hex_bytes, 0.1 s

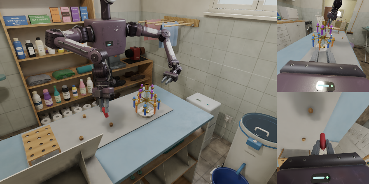R -176 523 725, 5 93 -37, 89 -21 -39, 20. L 201 546 1118, -60 17 -79, -80 0 60, 25. Base. Camera 1521, 1 49 87, 100 -1 0

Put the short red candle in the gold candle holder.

8E28D67467A481D758E6E800800800800800800C63800800800
